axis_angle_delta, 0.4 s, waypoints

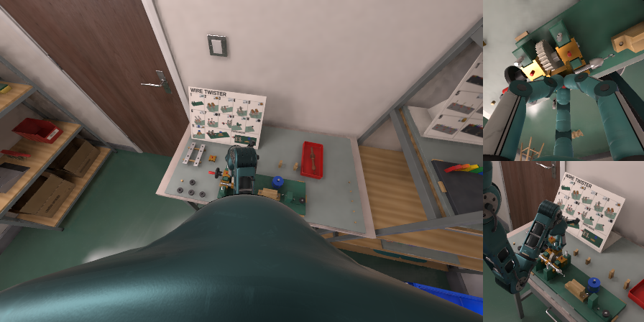R 417 41 170, 0 0 -100, -91 -41 0, 1, tips 0 -8 152, 8 5 152, -8 5 152. Base. Camera 96 4 824, 50 3 -87, 7 -100 0

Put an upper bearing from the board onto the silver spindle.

position: -3.8 -1.4 -2.7; rotation: -0.07 0.50 -0.86 1.0; gripper: 0.0; thumb: 0.0 1.2 -0.7; index: -1.5 -0.9 -1.0; middle: 1.5 -0.9 -1.0
base: 0.0 0.0 0.0
